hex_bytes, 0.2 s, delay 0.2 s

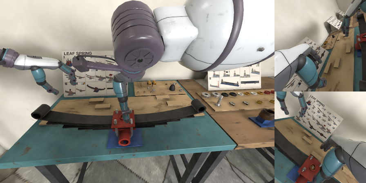R -50 239 311, -1 100 0, -22 0 98, 119, tips 21 -13 152, 34 130 154, 9 130 155. L -335 228 427, 19 97 18, -69 26 -68, 57, tips 21 -19 153, 30 -97 155, 6 -96 155. Base. Head -4 31. Camera 397, 0 52 86, 100 0 0

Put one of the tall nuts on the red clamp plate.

7558DC81E8037FB7152597FF8598017FF7A47FF7FF7A67FF800800800800800800861800800800800800800800800800800800800800800
